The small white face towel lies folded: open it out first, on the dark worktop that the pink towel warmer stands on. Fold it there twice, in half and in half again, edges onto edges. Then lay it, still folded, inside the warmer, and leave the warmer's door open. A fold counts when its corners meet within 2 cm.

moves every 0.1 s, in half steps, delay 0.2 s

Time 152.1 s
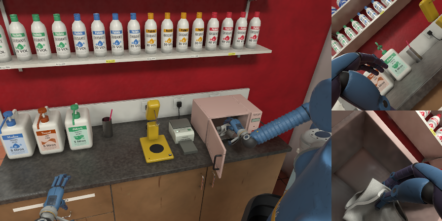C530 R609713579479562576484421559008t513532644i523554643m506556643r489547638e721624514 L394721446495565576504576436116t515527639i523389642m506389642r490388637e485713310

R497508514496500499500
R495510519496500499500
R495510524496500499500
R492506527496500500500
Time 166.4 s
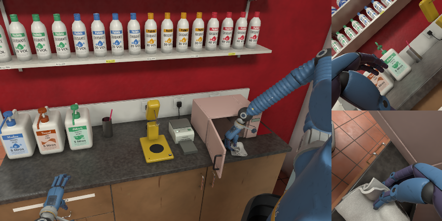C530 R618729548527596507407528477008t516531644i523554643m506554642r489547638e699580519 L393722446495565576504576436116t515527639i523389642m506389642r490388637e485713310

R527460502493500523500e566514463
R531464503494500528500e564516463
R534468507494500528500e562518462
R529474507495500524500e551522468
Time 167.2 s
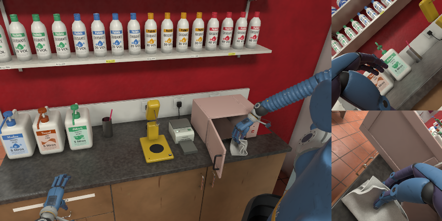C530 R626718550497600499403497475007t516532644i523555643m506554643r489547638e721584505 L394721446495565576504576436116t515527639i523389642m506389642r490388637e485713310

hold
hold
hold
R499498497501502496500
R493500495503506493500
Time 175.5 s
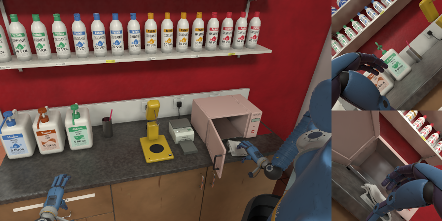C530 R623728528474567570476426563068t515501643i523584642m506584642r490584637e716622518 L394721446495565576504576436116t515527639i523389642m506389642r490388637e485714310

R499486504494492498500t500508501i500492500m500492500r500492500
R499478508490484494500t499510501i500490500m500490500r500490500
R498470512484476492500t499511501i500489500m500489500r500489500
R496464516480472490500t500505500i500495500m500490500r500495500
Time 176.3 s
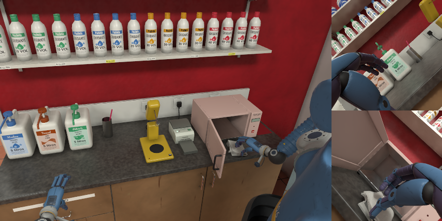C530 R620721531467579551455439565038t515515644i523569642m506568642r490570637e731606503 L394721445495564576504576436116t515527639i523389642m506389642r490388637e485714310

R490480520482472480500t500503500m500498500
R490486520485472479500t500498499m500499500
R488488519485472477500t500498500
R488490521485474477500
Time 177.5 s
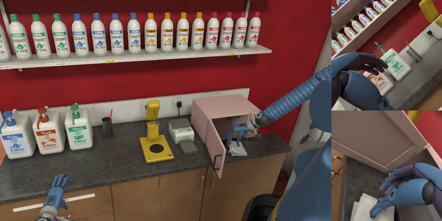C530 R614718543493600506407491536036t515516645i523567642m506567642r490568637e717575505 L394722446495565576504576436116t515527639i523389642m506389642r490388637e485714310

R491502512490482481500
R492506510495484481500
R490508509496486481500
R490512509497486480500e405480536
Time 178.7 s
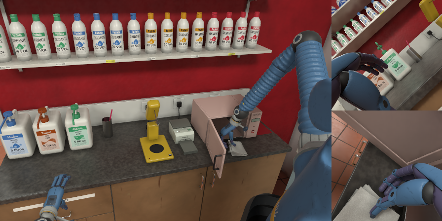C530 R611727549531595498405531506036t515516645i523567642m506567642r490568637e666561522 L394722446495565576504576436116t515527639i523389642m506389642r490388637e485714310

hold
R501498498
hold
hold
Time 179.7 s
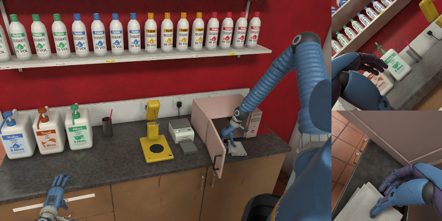C530 R612728549531595498405531506036t515516645i523567642m506567642r490568637e666561523 L394721446495565576504576436116t515527639i523389642m506389642r490388637e485714310

R510490495499500502500
R510488497500500504500
R510488497
R510488497501500503500
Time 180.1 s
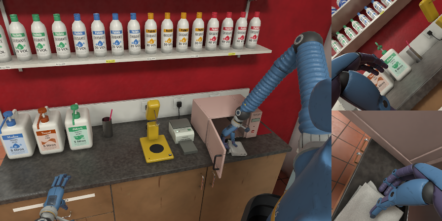C530 R613727548530595498405530506036t515516645i523567642m506567642r490568637e670561522 L394722446495565576504576436116t515527639i523389642m506389642r490388637e485714310

R510488497
R508490497499500502500
hold
hold
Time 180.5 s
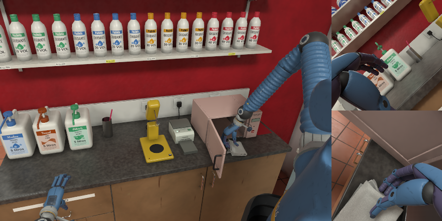C530 R615726549528596499404528506036t515516645i523567642m506567642r490568637e674561520 L394721446495565576504576436116t515527639i523389642m506389642r490388637e485714310

hold
R501496496501500503500
R503496497
R505500498500500504500
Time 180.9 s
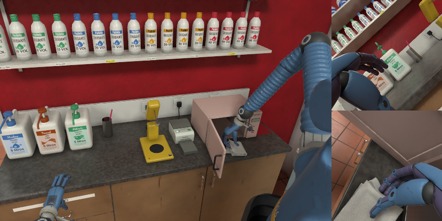C530 R615725548527596498404527506036t515516645i523567642m506567642r490568637e675561520 L394722446495565576504576436116t515527639i523389642m506389642r490388637e485714310

R505502498500500504500
R506502496502500507500
R508502497501500509500
R508502497501500509500
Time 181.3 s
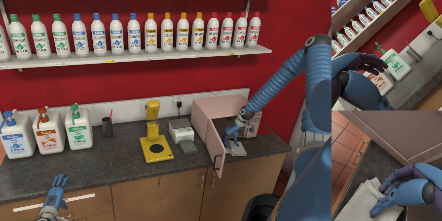C530 R616726548524597499403524506036t515516645i523567642m506567642r490568637e681564520 L394721446495565576504576436116t515527639i523389642m506389642r490388637e485714310

R510502497501500509500
R510500497501500509500
R508498497501500509500
R506498496
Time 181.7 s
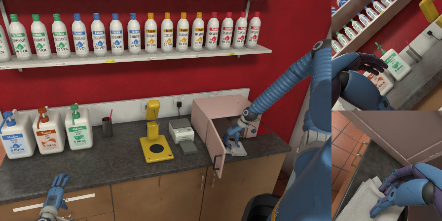C530 R617728548517599499402517506036t515516645i523567642m506567642r490568637e691570518 L394721446495565576504576436116t515527639i523389642m506389642r490388637e485714310

R504498495501500503500
R503498497
hold
hold
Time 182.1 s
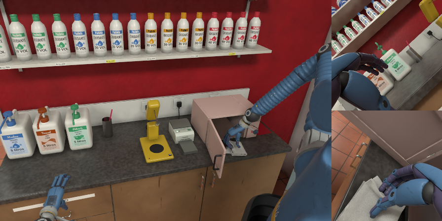C530 R618728548514599499401514506036t515516645i523567642m506567642r490568637e695572517 L394721446495565576504576436116t515527639i523389642m506389642r490388637e485714310

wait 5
R499496497499500502500t500503500i500496500m500497500r500497500
Rt500504500i500495500m500495500r500495500
R501496498500500504500t500504500i500495500
R501494496502500505500t500504500i500495500m500495500r500495500
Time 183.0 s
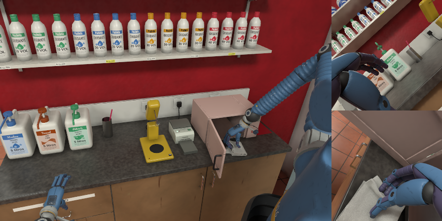C530 R618728548514599499401514506034t515517645i523565642m506566642r490567637e696573517 L394722446495565576504576436116t515527639i523389642m506389642r490388637e485714310

R501494496502500505500t500505500i500495500m500495500r500495500
R501494496500500504500i500495500m500495500r500495500
R501496498500500506500t500504500i500495500m500495500r500495500
R501496498500500506500t500504500i500495500m500495500r500495500
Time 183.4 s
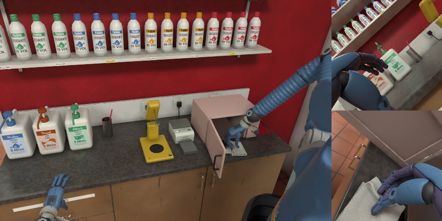C530 R618728548510599500401510506022t515522645i523558642m506559642r490560637e701575516 L394721446495565576504576436116t515527639i523389642m506389642r490388637e485714310

R503496497502500507500t500504500i500495500m500495500r500495500
R503496497501500509500t500504500i500494500m500495500r500495500
R501496498502500511500t500504499i500494500m500495500r500495500
R501496498501500513500t500504499i500494500m500495500r500495500
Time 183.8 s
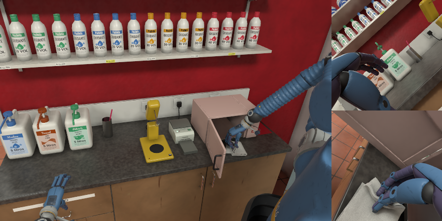C530 R618728548506600500400506506011t515527645i523552642m506553642r490554637e708579514 L394721446495565576504576436116t515527639i523389642m506389642r490388637e485714310

R503498497501500513500t500504500i500494500m500495500r500495500
R503498497501500513500t500505500i499493500m500495500r500495500
R503498499501500513500t500501500m500494500r500495500
R501498498502500511500t500501500m500494499r500495500
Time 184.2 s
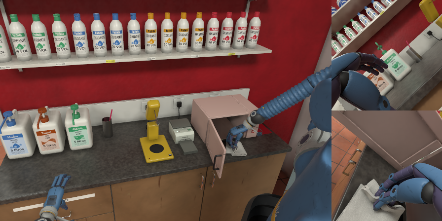C530 R617728548497600500400497506004t515530644i524547643m506549643r490548637e715586511 L394721446495564576504576436116t515527639i523389642m506389642r490388637e485714310

R500498496501500509500t500503500i499495498m500498499
R500498496500500506500t501508500i498494497m500498498
Rt501513500i498492496
R501496498t501514499m500497497
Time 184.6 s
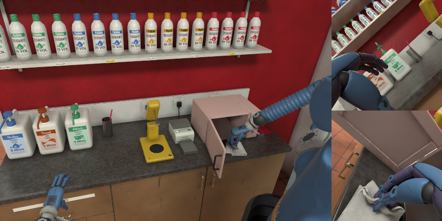C530 R617728548489599501401488506002t515527644i524544644m506545643r490542638e724594507 L394721446495565576504576436116t515527639i523389642m506389642r490388637e485714310

Ri497492496
Ri497492496
hold
R501494498
R503490497
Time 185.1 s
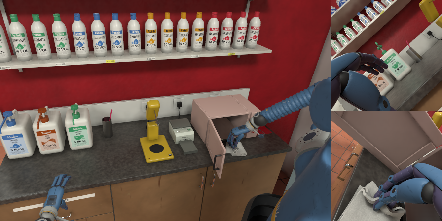C530 R617728548488599501401488506001t515529644i524544644m506546642r490542637e724594507 L394721446495565576504576436116t515527639i523389642m506389642r490388637e485714310

R503484497
R503478497500498500500
R505472498
R507468498500496500500e508490490
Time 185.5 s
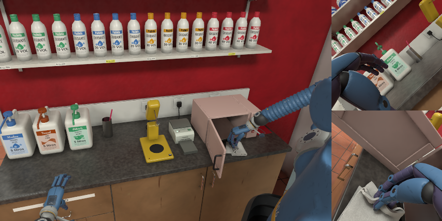C530 R617726548488599500401488505001t515529644i524544644m506546642r490542637e724592506 L394721446495565576504576436116t515527639i523389642m506389642r490388637e485714310

R508470497
R506470496500498500500
R505474498500498500500
R503480499
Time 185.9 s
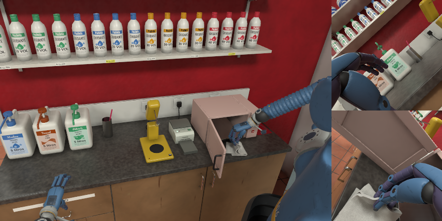C530 R619720548488599500401488504001t515529644i524544644m506546642r490542637e726589504 L394721446495565576504576436116t515527639i523389642m506389642r490388637e485713310

R501488496
hold
hold
hold
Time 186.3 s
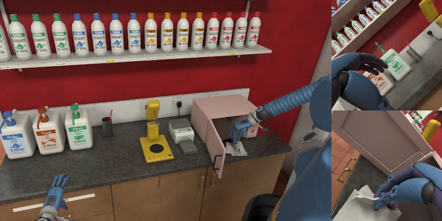C530 R619718548488599500401488503001t515529644i524544644m506546642r490542637e726587503 L394721446495565576504576436116t515527639i523389642m506389642r490388637e485713310

R503490497
R507482498502498501500
R513470499502496501500
R520460499500496500500
R522452500500496500500
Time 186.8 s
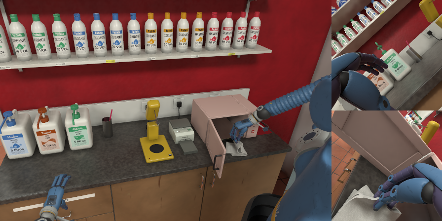C530 R620716548488599500401488502001t515529644i524544644m506546642r490542637e727586502 L394721446495565576504576436116t515527639i523389642m506389642r490388637e485713310

R518452498500496500500
R513456501
R506462500499498497500
R503464499500498496500e496480494
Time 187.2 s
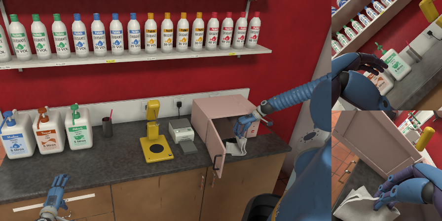C530 R624707549488599500401488499001t515529644i524544644m506546642r490542637e729580496 L394721446495565576504576436116t515527639i523389642m506389642r490388637e485713310

R501464498e496482494
R501464498501498498500e493482495
R501466498501498498500e493482497
R499474497e494488500
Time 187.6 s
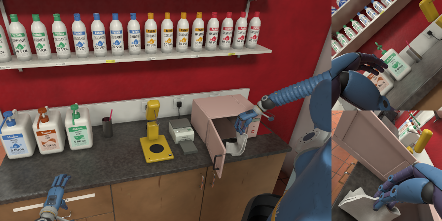C530 R624700549490600500401490498001t515529644i524544644m506546642r490542637e729574494 L394721446495565576504576436116t515527639i523389642m506389642r490388637e485713310

R499482497501500498500e495494502
R501490498
hold
hold
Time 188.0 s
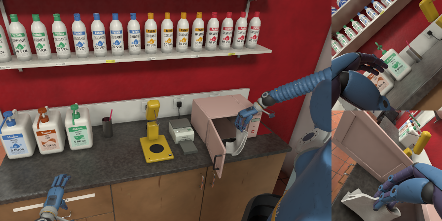C530 R624697549491600500400491498001t515529644i524544644m506546642r490542637e728572493 L394721446495565576504576436116t515527639i523389642m506389642r490388637e485713310

hold
R501492496
R499486497
R499476497500498500500
R499470497
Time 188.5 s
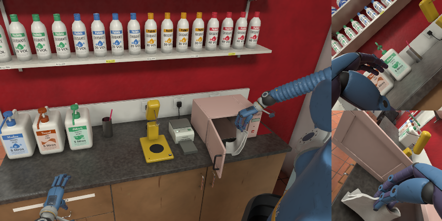C530 R624696549491600500400491497001t515529644i524544644m506546642r490542637e728571492 L394721446495565576504576436116t515527639i523389642m506389642r490388637e485713310

R499468497500498500500
R499466497500498500500
R499464497500498500500
R500464496500498500500
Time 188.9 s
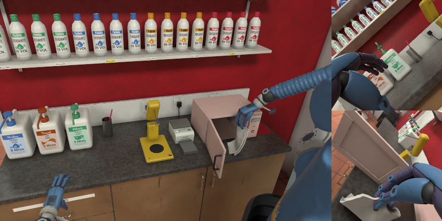C530 R624691549491600500400491496001t515529644i524544644m506546642r490542637e728569491 L394721446495565576504576436116t515527639i523389642m506389642r490388637e485713310

R500466496
R499468497500498500500
R499476497
R499482497
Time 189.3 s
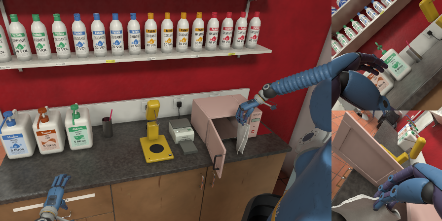C530 R623684549492600500401492495001t515529644i524544644m506546642r490542637e728565488 L394721446495565576504576436116t515527639i523389642m506389642r490388637e485713310

hold
hold
hold
hold
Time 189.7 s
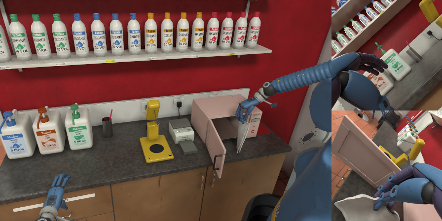C530 R623682549492600500401492494001t515529644i524544644m506546642r490542637e728564487 L394721446495565576504576436116t515527639i523389642m506389642r490388637e485713310

hold
hold
hold
hold
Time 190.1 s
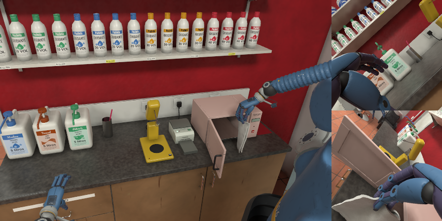C530 R623682549492600500401492494001t515529644i524544644m506546642r490542637e728564487 L394721446495565576504576436116t515527639i523389642m506389642r490388637e485713310

R501494498
hold
hold
R501496496
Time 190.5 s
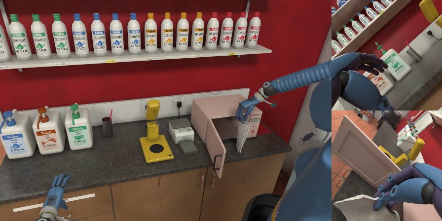C530 R623682549492600500401492494001t515529644i524544644m506546642r490542637e728564487 L394721446495565576504576436116t515527639i523389642m506389642r490388637e485713310

hold
hold
hold
hold
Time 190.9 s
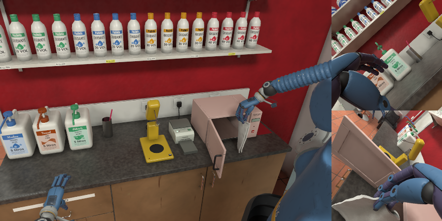C530 R623682549492600500401492494001t515529644i524544644m506546642r490542637e728564487 L394721446495565576504576436116t515527639i523389642m506389642r490388637e485713310

hold
hold
hold
hold
